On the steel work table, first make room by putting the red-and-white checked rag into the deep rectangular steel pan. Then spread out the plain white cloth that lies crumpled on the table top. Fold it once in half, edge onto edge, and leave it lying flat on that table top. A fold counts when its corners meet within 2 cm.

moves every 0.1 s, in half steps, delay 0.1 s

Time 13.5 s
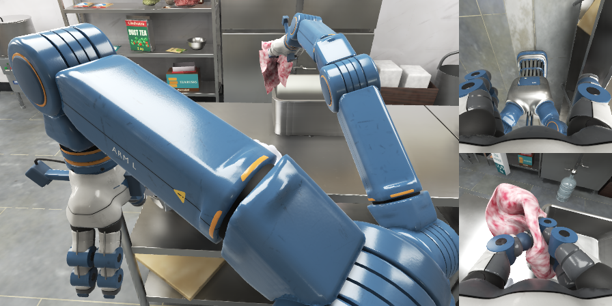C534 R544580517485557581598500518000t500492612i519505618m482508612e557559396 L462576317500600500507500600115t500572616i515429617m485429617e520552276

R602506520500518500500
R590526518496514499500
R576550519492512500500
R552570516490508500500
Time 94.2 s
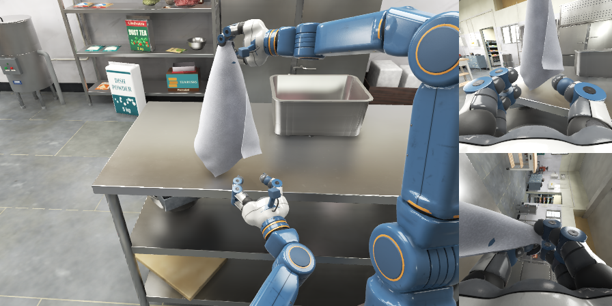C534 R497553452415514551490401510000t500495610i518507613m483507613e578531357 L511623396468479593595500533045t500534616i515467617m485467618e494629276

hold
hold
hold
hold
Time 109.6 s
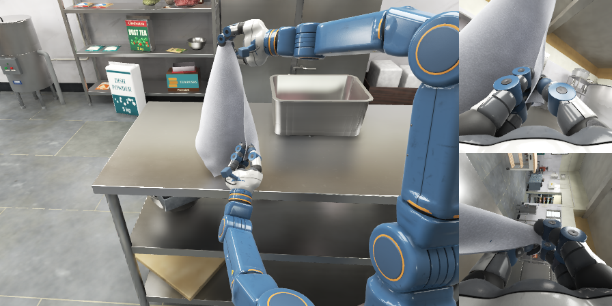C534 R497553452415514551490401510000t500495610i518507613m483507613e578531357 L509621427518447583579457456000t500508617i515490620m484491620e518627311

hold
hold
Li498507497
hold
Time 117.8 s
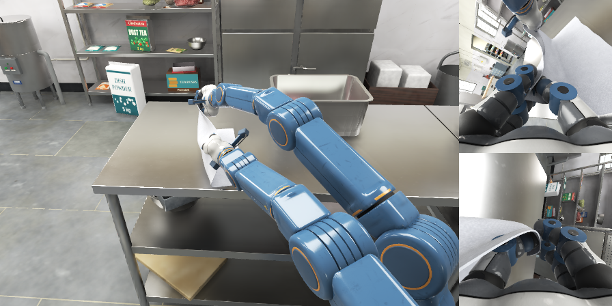C534 R472621508455547576495414550000t500495610i518507613m483506613e533583400 L485621439463524589566574508000t500507616i519494619m482493619e534593320

hold
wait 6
Le491504496
hold
Le491502496
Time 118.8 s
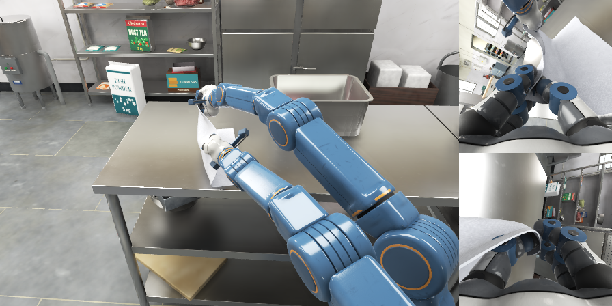C534 R472621508455547576495414550000t500495610i518507613m483506613e533584400 L484622438462524589567574508000t500507616i519494619m482493619e533593320

hold
L500500500e489506496
Le483510495
hold
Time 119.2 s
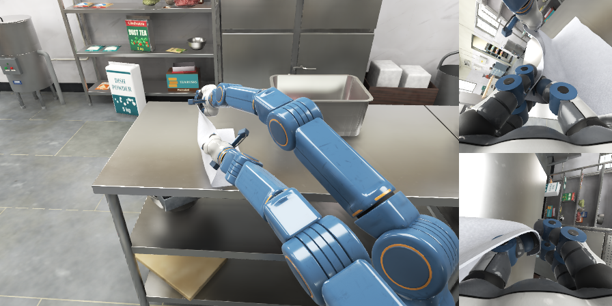C534 R472621508455547576495414550000t500495610i518507613m483506613e533583400 L485621439462524589567574508000t500507616i519494619m482493619e531594319

Le485508493
Le479514492
R496502501 L496504501502500502500
R485510503 L487514504505498507500
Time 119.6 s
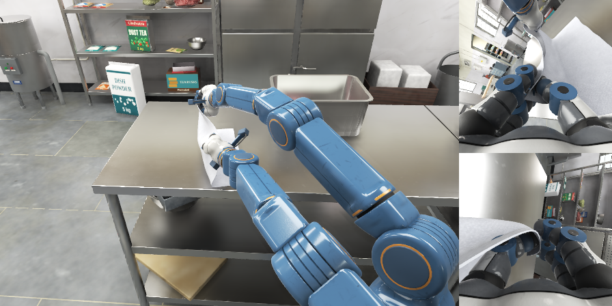C534 R472621508455547576495414550000t500495610i518507613m483506613e533583400 L484621439462524589567574508000t500507616i519494619m482493619e528596317

R476516506502500500500 L481520504509498508500
R473518505 L479524504511498508500
R481516504502500500500 L485522505508498510500
R503514505502498498500 L499518504498498512500
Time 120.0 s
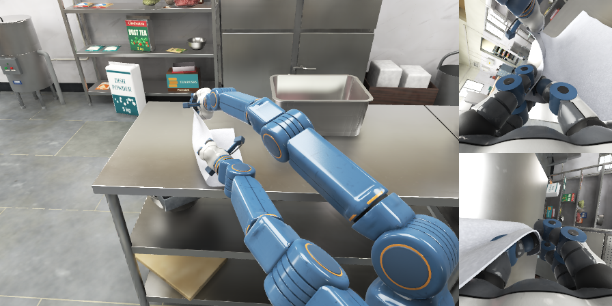C534 R467625509455546576495413550000t500495610i518507613m483506613e531592401 L480626439460516590562577514000t500507616i519494619m482493619e526605317

R522510504503498496500 L514512503489500512500
R532506504503498496500 L522508502486502511500
R536510503501498494500 L524510501484502511500
R538514503501496494500 L528512501484502511500
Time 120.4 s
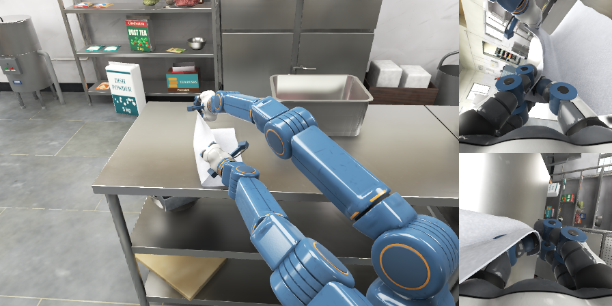C534 R472627510455546576492413548000t500495610i518507613m483506613e532590402 L483629440459520589555583507000t500507616i519494619m482493619e528606319

R536516503501496496500 L528516501484502511500
R534522505501498496500 L528520501486502511500e513490507
R534528505503498495500 L530522502486502511500e511494504
R534530503503496495500 L530526502485502513500
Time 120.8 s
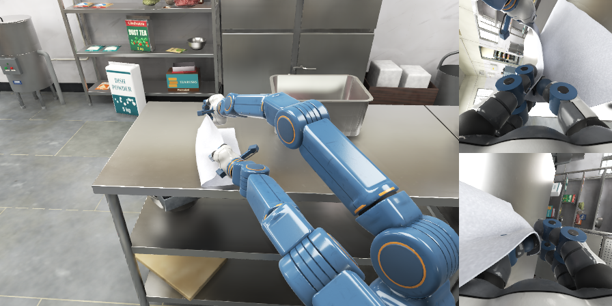C534 R480632512455547576487412547000t500495610i518507613m483506613e538586404 L489633441458527587547588496000t500507616i519494619m482493619e531602320

R532528502503496496500 L530526502485502513500
R526524503503498496500 L524522501488504510500
R520526502501498496500 L518520500490504508500
R516526501501498496500 L515522499490502508500
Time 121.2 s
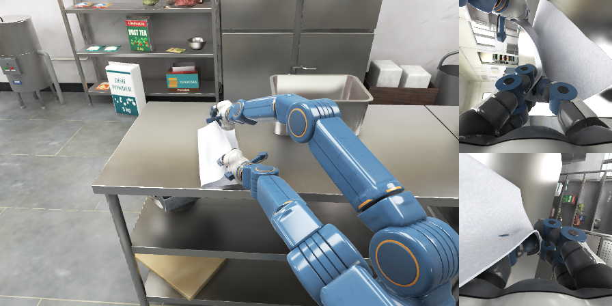C534 R486638512455547576483412544000t500495610i518507613m483506613e545585407 L495639441457532585539591486000t500507616i519494619m482493619e535602322

R520526502 L516524501490502508500
R518526502502498498500 L516522501490504508500
R516524501503498496500 L514520501490504508500
R516524501503498496500 L514518501491502506500
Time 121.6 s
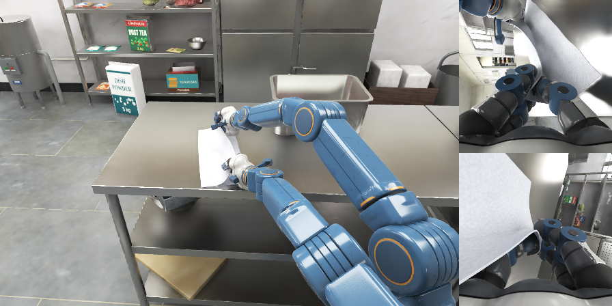C534 R490644513455547576481412543000t500495610i518507613m483506613e550587410 L498644441457535583533592478000t500507616i519494619m482493619e537603323

R514520501 L512514500493502505500
L506508499
L502502498498500502500
hold
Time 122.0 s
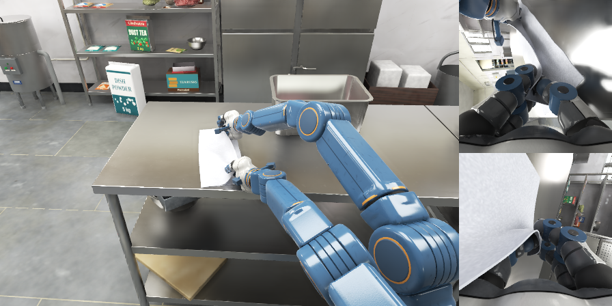C534 R492647513455547576479412542000t500495610i518507613m483506613e553589411 L500647441457537582530592474000t500507616i519494619m482493619e539604324

hold
hold
R500500500499498496500 L500502500507494487500
R500498502497496493500 L502502500514490472500
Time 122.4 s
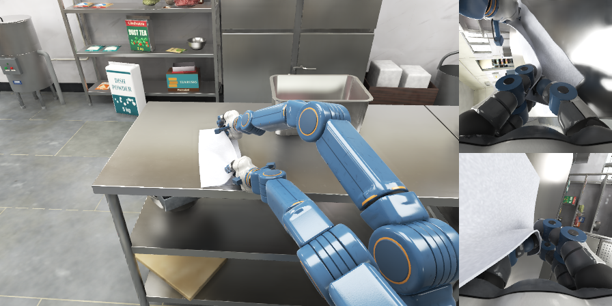C534 R492647513455547576479412542000t500495610i518507613m483506613e553589411 L500646441457538582531592474000t500507616i519494619m482493619e539604324

R498498502495496495500 L502502500516488469500
R500500502495496495500 L502502500516488469500
R500498502497494493500 L502502498516488469500
R500498500497494493500 L502502498516488469500
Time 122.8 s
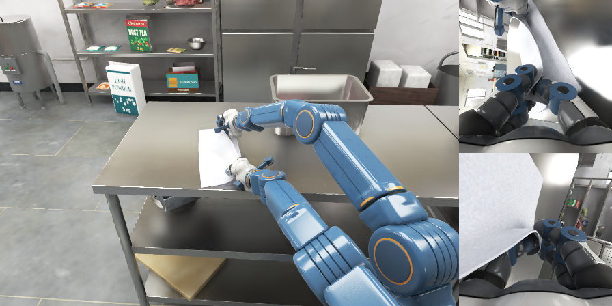C534 R492647513454552573473414544000t500495610i518507613m483506613e551590411 L501647442458538583554583489000t500507616i519494619m482493619e538605324

R500498500497496495500 L502502500516488469500
R498500502497496495500 L504502501514488470500
R500500502495496493500 L502502500514486470500
R500500502495496493500t500510492i498490493 L502502500516488471500t500492495
